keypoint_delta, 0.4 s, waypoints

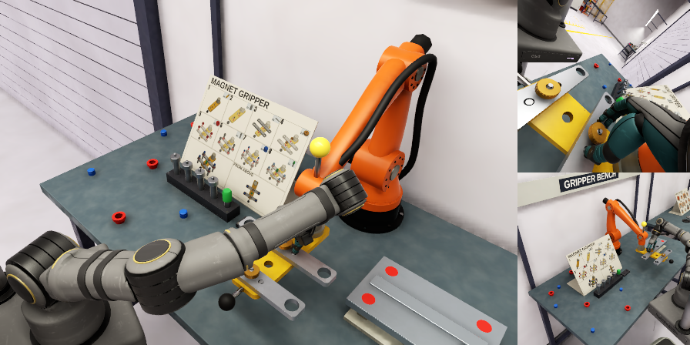R 62 615 593, 0 100 0, -68 0 73, 44, tips 12 11 104, 17 68 106, 4 68 105. Base. Camera 782, 1 60 80, 100 -1 0

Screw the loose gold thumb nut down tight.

R500500500491500509509500490t500507500i500493499m500492500 B500500500
